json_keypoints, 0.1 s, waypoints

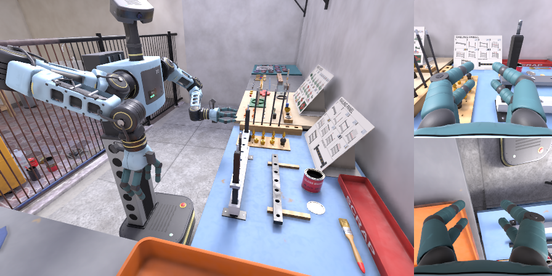R 272 -459 222, 0 1 -100, 18 98 1, 59, tips 19 -38 131, 19 37 131, -19 37 131, -19 -37 131. L 479 152 211, 100 -3 1, -3 -100 -1, 30, tips 19 23 131, 19 -23 131, -19 -23 131, -19 23 131. Base. Camera 557 -865 618, -20 86 -47, 98 21 -3
{"right": {"points": [271.7, -459.6, 341.8, 264.4, -497.7, 221.6, 278.8, -420.0, 222.1], "thumb": [18.6, -37.8, 131.4], "index": [18.6, 37.4, 131.3], "middle": [-18.6, 37.4, 131.3], "ring": [-18.6, -37.4, 131.3]}, "left": {"points": [359.1, 155.5, 209.6, 478.3, 126.9, 210.5, 479.8, 176.5, 210.8], "thumb": [18.6, 23.0, 131.1], "index": [18.6, -22.8, 131.1], "middle": [-18.6, -22.9, 131.2], "ring": [-18.6, 22.9, 131.4]}, "base": [0.0, 0.0, 0.000]}

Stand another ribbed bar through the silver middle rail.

{"right": {"points": [271.4, -459.0, 342.0, 265.0, -498.2, 222.0, 278.2, -420.1, 222.0], "thumb": [18.6, -38.0, 131.4], "index": [18.6, 37.8, 131.3], "middle": [-18.6, 37.8, 131.3], "ring": [-18.6, -37.8, 131.3]}, "left": {"points": [372.9, 231.5, 206.8, 494.5, 216.5, 207.9, 490.5, 265.9, 208.3], "thumb": [18.7, 22.5, 131.1], "index": [18.6, -22.9, 131.0], "middle": [-18.6, -21.3, 131.0], "ring": [-18.6, 22.0, 131.2]}, "base": [-0.7, -0.5, 0.001]}
